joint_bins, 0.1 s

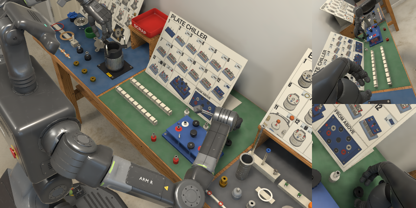R joints 55 44 -48 83 58 -61 4, 600 -263 32, 0 -1 -100, 92 39 0, 37, tips 15 20 124, 23 73 125, 7 73 125, -10 40 66, -22 39 59. L joints 93 73 -67 111 115 -77 -26, 403 265 264, 0 0 -100, -39 92 0, 14, tips 15 -32 124, 24 -61 126, 6 -61 125, -10 -40 66, -22 -40 59. Torso joints 251. Base. Camera -105 -747 1103, 41 53 -75, 79 -61 0

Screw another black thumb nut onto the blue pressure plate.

127 127 128 127 128 129 127 98 128 128 128 128 128 128 128 128 128 128 128 128 128 128 128 128 128 128 128 128 128 128 37 128 128 128 128 128 128 128 128 128 128 128 128 128 128 128 128 128 128 128
